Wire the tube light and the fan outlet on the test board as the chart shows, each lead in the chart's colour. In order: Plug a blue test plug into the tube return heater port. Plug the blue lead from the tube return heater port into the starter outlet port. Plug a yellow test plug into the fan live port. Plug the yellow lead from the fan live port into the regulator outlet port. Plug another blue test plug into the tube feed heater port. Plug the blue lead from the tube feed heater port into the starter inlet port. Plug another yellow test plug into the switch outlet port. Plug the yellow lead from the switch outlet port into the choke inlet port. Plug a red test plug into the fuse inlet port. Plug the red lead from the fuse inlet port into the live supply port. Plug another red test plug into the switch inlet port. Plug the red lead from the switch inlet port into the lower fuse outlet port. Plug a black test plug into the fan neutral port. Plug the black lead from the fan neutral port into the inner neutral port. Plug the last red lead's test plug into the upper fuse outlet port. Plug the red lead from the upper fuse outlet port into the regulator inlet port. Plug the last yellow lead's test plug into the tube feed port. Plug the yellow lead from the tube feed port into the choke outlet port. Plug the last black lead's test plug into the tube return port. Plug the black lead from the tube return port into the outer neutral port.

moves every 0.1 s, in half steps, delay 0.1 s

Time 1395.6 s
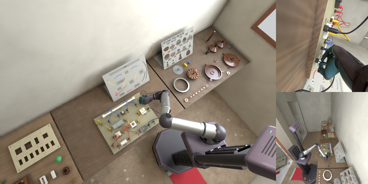C566 R527820375423545546448498415000t518535608i519554608m507545563r490543556l478542550e565743306

R504500498t504518486i502489494
Rt503514490i501493497
R502498499t503511492i501494497
Rt501508494i500495498
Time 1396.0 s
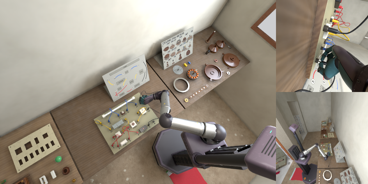C566 R527820375423545546448498415000t519535607i519555608m507545563r490543556l478542550e565743306

Rt500506496i500497499
Rt499503498i500498499m500499501r500499501l500500501
Rm500499503r500499502l500499503
Rm500499504r500499503
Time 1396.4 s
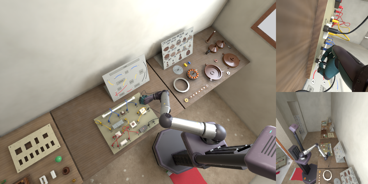C566 R527820375423545546448498415000t519534607i519555608m507545564r490543557l478542551e565743306

Rr500499503l501499503
Rt500502499i500499500m499500500r500500501l501500500
Rt501500500i500499500m500500498r500500498l500501499
Rt500498500i500502500r500500498l500500498
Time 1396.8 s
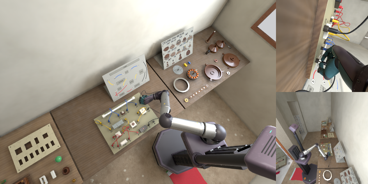C566 R527820375423545546448498415000t519534607i519555608m506544566r490542559l479541553e565743306

Rt500495501i499505500r500500498l500500499
R502498499t499490500i498514500m500500502r500500501l500499501
Rt499490500i498516500m500499505r500499502l500499504
Rt499493500i499511499m500500506r500498507l500499503
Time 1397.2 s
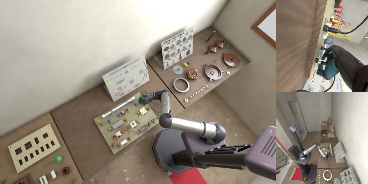C566 R527819375423545546448498415015t518525607i517567608m507544567r490542558l478540553e565743306

Rt499497499m500500506
Ri500501500m499500505l500500502
Rr500500502
Rr500500502
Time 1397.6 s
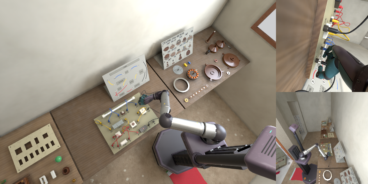C566 R527820375423545546448498415020t517522606i517571607m506543573r490540564l478540556e565743306

R504496500m500500501l501500502
R504494500
R506492504
R504490505l500500501
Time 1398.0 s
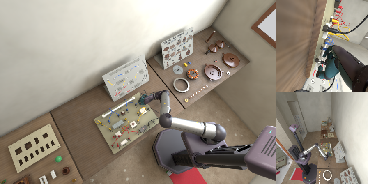C566 R527819375423545546448498415020t517522606i517572608m506543574r490540566l479540558e565743306

R503486507
R501484506l500499501
R500484504
R499488503
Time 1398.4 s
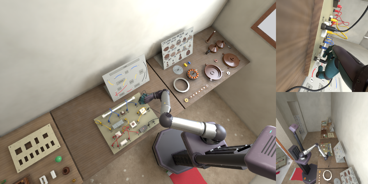C566 R527817376423545546448498414020t517522606i517572608m506543574r490540566l479539559e565742307

hold
hold
R502496499
hold
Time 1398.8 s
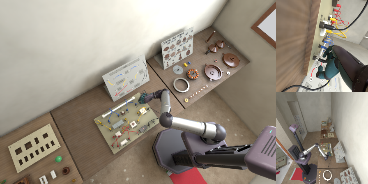C566 R527816376423545546448498415020t517522606i517572608m506543574r490540566l479539559e565741307

hold
R500496496t500505500i501495500
R498494494
R495494493i500495500
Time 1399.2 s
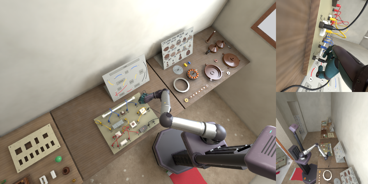C566 R527816376423545546448498415015t517525606i518568608m506543574r490540566l479539559e565741306

R496494495i500495500
R498496496t500501500
Rt500501500
Rt500503500
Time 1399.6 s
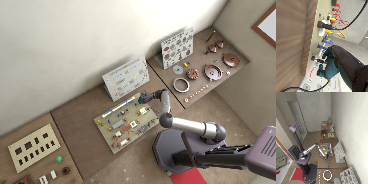C566 R526815375423545546448498415011t517528606i518564608m506543574r490540566l479539559e565740306

Rt500500499i500498499
Rt500502499i501496498m500500498r500501498l500501498
Rt501500500i500499499m500501500r499500500l501500500
Rt500503501i500496501l500500501
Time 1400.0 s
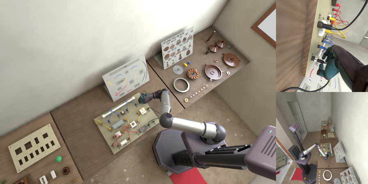C566 R526815375423545546448498415008t517530605i518561607m506543573r490541565l479539558e565740306

R504500498t500504501m500500501r500500501
Ri501496501
Rt500504500i501495500
Rt500503500i501494500
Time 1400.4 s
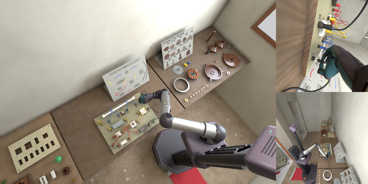C566 R526816375423545546448498415002t517533607i519558608m506543574r490540566l478539560e565741306

Rt500501500i500499500
Rt500501498i500497497r500500499l501500499
Rt501504497i501495496m500500497r500500497l501500497
Rt501507496i501493495
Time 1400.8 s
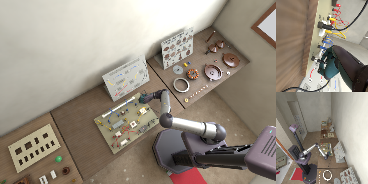C566 R526816375423545546448498415001t517534606i519556608m506543573r490540565l479539559e565741306

Rm500500497r500500497l501500497
Rt500507497i501493497m500500497r500500497l501500497
R502498499m500500497
Rm500500497r500500497l500500498
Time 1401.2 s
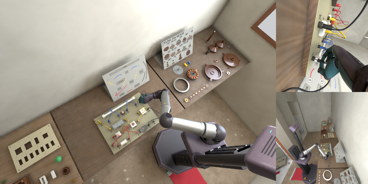C566 R526816375423545546448498415000t517535606i519556608m506544569r491540561l480539555e565741306

Rt501507497m500500497r500500497l500500498
Rt501509496i502491495m500500497
Rt502515492i503486491m500500497r499501498l500501498
R504500498t503518489i504483488
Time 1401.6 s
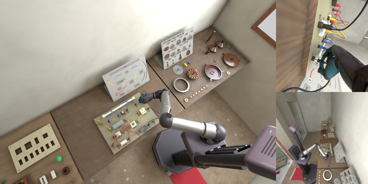C566 R526816375423545546448498415000t518535606i519556608m506544566r491540558l479539553e565741306

Rt502519489i503482488m500501498
R503502497i504482488r500501499l500501499
R501504497m500501498
R501506497r500501499l500501499
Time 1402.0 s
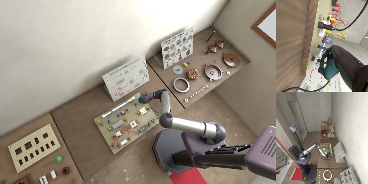C566 R526816375423545546448498415000t517535606i519556608m506544564r490541557l479541552e565741306

R501508497
R501508497
R504508498r500501499
R504508498
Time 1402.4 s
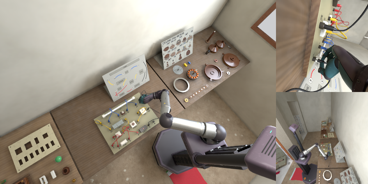C566 R526817375423544546448498415000t517535606i519556608m506545562r490542557l478541551e565741306

R504508498
R504508498e499512498
hold
hold
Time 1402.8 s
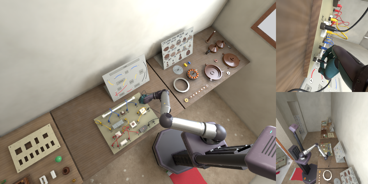C566 R526817375423544546448498414000t516536606i519556608m506545562r490543556l478541551e565742306

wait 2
R502506499
R502508499
R502510499
R504512498
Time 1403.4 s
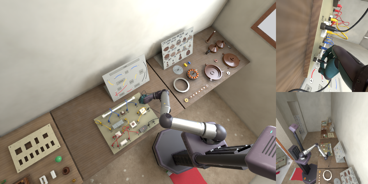C566 R526817375423544546448498414000t516536606i519556608m506545562r490543556l478541551e565743306

R504514498
hold
R502514499
hold
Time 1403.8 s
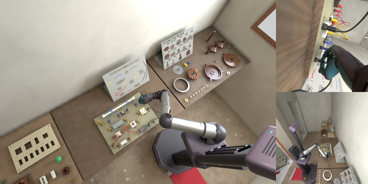C566 R526819375423544546448498414000t515536606i519555608m506545562r490543556l478541551e565743306

R502512499
Rt506518489
R502514499
R502516499
R502518499
R502500499500500500500t504518489
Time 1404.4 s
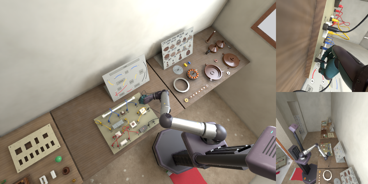C566 R526819375423544546448498414000t515536606i519555608m506545562r490543556l478541551e565744306

hold
hold
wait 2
R502500499
hold
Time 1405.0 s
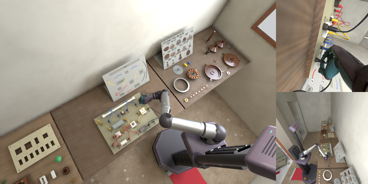C566 R526819375423544546448498414000t516536606i519555608m506545562r490543556l478541551e565743306

Rt502509496i502491495
R502500499499500498500t500499500i500499500
Rt500497500i500502500
Rt500495502i499504500
Rt501493500i499510500m500499503r500499502l500499501
Rt501492500i499510499m500499506r500499504l500499503
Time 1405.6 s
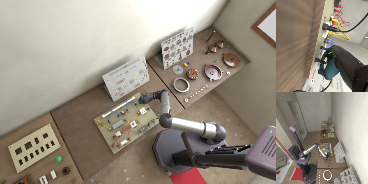C566 R526819375423545545448498414007t516530607i518560608m506544563r490542556l478541551e565743306

Rt501498499i499506499m500500507r500497505l501497504
Rt501501500i500501500m500500506r500499506l501499505
R501496497m500500506
R501494497r500501503l500500502
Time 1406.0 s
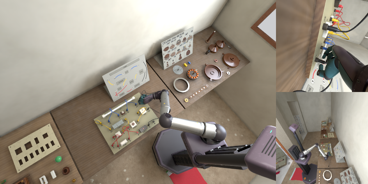C566 R526819375423545545448498414011t517528606i518566608m506544571r490540563l479539557e565743306

R505490496i500499500r500500502l500500502
R509490496m500500501r500500502
R516484491l500500502
R524476485r500500501
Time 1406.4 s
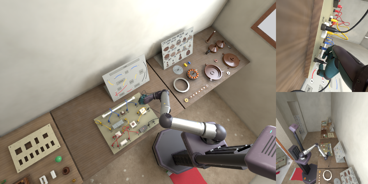C566 R527818375423545545448498414011t517529606i518565608m506544574r490540565l479539558e565742306

R535464481
R543454477
R546450476
R544448475
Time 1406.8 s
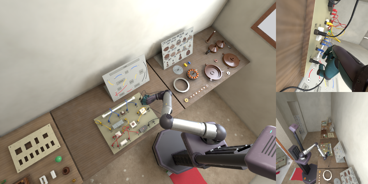C566 R533811371423545546448498414010t517529606i518565608m506543574r490540566l479539559e564737303

R535460481
R521474489
hold
hold
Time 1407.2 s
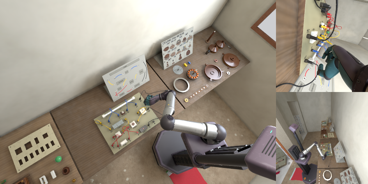C566 R537806369423545546448498414010t517529606i518565608m506543574r490540566l479539559e564734301

hold
hold
hold
R501498497
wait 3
R515492504498498496500e500506504
R532484513493494490500
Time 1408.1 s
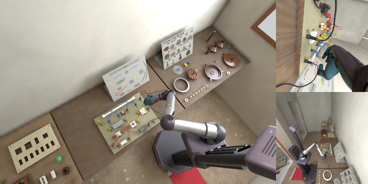C566 R537806369423545545449498414010t517529606i518565608m506543574r490540566l479539559e564734301

R556474524490490481500e510478539
R572468532486486473500e520452563
R581464537487484469500e530432574
R581464537485482465500e536428574
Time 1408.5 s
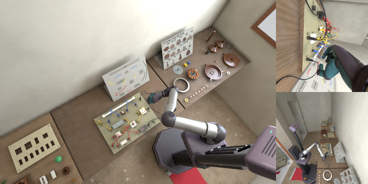C566 R546803372426556538453499412010t517529606i518565608m506543574r490540566l479539559e566731306

R578468534485482465500e539430570
R573472534486482462500e541436565
R569478534487480464500e540448559
R562486534489480463500e536464554
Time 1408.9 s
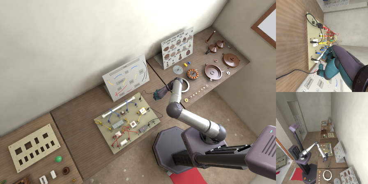C566 R560798378437574524464500407010t517529606i518565608m506543574r490540566l479539559e574717320

R560492533489482463500e533476551
R555498531489482463500e529484546
R552504530489482463500e528492545
R549510529491482463500e525498544
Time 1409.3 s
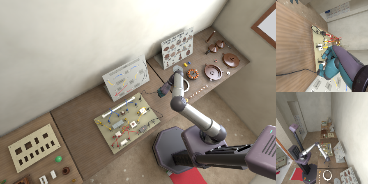C566 R569798383452587513474500403010t517529606i518565608m506543574r490540566l479539559e579714328

R549514527492482462500e524502540
R548518525493482464500e520508537
R545522524495482463500e519512535
R543524525495482463500e517516534
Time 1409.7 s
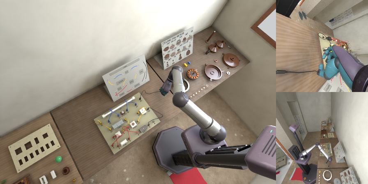C566 R577801387468595505483500401010t517529606i518565608m506543574r490540566l479539559e582714333

R540526522497482462500e513522531
R538528523497482462500
R535530522498482464500
R534528523499482463500
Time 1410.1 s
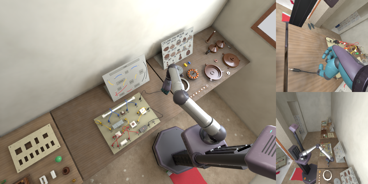C566 R585807391491600500495500400010t517529606i518565608m506543574r490540566l479539559e584719339

R531530522501484462500
R528532520501484462500
R522536521501484462500
R520540522503484462500
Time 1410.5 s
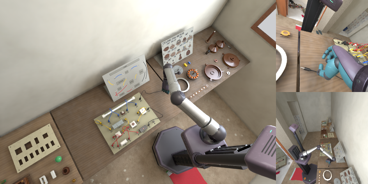C566 R589811394510599500503500400010t517529606i518565608m506543574r490540566l479539559e583726341

R517546523503484462500
R515550524505486461500
R511548521505486465500
R510542518504488470500
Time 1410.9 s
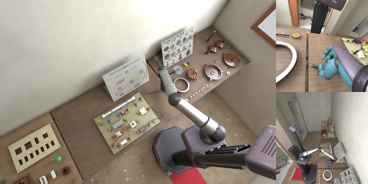C566 R593820399534594504513500401010t517529606i518565608m506543574r490540566l479539559e583742344

R508534514503490477500
R507524510504494483500
R505514507
hold
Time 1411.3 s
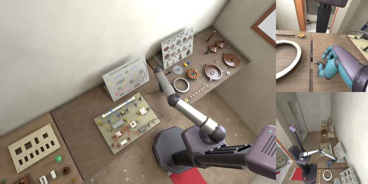C566 R594824402544589507517500402010t517529606i518565608m506543574r490540566l479539559e584749345

hold
hold
R502504499500498500500
R501508502
R501516502
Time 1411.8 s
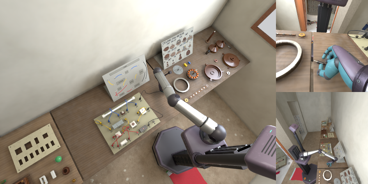C566 R594825402545589508518500402010t517529606i518565608m506543574r490540566l479539559e585750346

R503520501
R504522498
R502520499
R502516499
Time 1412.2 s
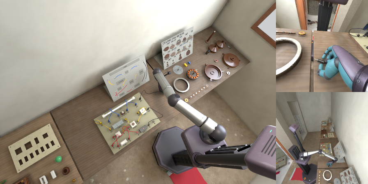C566 R594829402545589508518500402010t517529606i518565608m506543574r490540566l479539559e586753347

R502512499
hold
hold
hold
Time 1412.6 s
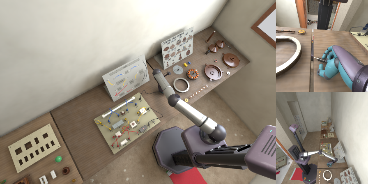C566 R594831402545589508518500402011t517529606i518565608m506543574r490540566l479539559e586754347

Rt500499500
R502500499500498500500
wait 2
R504502498i500501500
hold
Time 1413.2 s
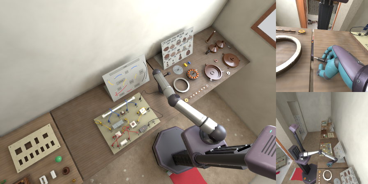C566 R594831402545589508519500402011t518528606i518565608m506543574r490540566l479539559e586754347

R503500497
hold
hold
Rt500500501
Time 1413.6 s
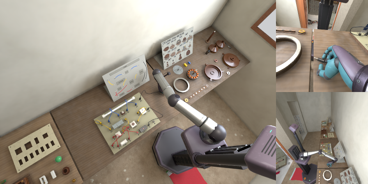C566 R594831402545589509519500402012t518528606i518566608m506544574r490540566l479539559e586754347

Ri499500500
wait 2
Rt500505500i501495500
hold
Ri501495500
Ri500495500
